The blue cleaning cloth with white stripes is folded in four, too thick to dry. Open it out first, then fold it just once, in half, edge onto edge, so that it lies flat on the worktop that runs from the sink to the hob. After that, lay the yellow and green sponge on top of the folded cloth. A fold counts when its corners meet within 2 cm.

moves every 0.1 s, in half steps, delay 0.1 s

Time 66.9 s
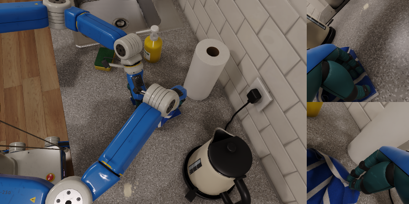C562 R530691350501600500570500572000t515542625i526549625m503549625e462652267 L497704360499600502455498589028t516472624i521429625m505428625e422664427

hold
hold
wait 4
Lt502488498
hold
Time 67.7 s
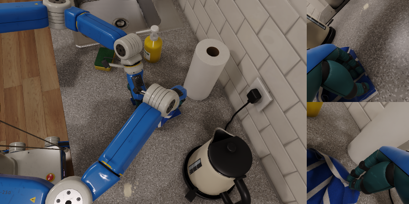C562 R530691350501600500570500572000t515542625i526549625m503549625e462652267 L497704360498600502455498589024t516467624i521429625m505428625e422664427

hold
hold
hold
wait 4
L498498501489500493500
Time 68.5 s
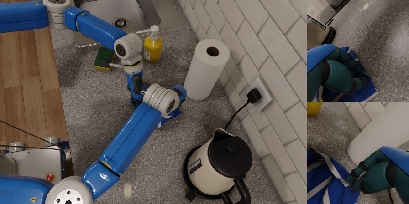C562 R530691350501600500570500572000t515542625i526549625m503549625e462652267 L497704360499600502455498589012t518456622i521429625m505428625e422664427

L495496503480500489500e476520521
L495496505482500491500
hold
hold
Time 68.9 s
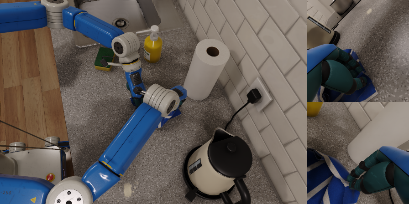C562 R530691350501600500570500572000t515542625i526549625m503549625e462652267 L497704360504600492455509589012t518456622i521428626m505428625e418667431

hold
hold
Li501506500m499506501
hold
